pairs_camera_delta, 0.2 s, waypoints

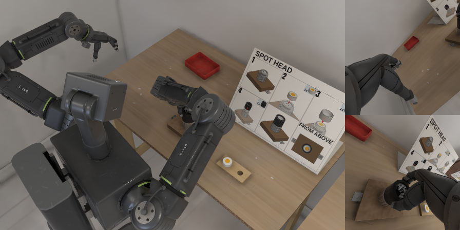R 63 -11 1390, 5 65 76, 95 -27 17, 49, tips 13 8 105, 20 71 105, 5 70 105, -8 34 51, -17 33 46. L -259 -236 1414, 4 65 76, -79 49 -38, 81, tips 13 10 103, 18 -89 104, 3 -90 105, -11 -90 102, -24 -88 86. Base. Camera 1156, -5 -65 -76

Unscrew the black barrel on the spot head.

R: position x=+0 y=+0 z=+0 rotation rx=-0.1 ry=-0.5 rz=-0.6 grip=-15 thumb thumb_x=+1 thumb_y=+21 thumb_z=-3 index index_x=-1 index_y=-12 index_z=-1 middle middle_x=+0 middle_y=-11 middle_z=-2 ring ring_x=+0 ring_y=+0 ring_z=-2 little little_x=+0 little_y=+0 little_z=-2 | base forward=+0 left=+0 turn_left=+0.0
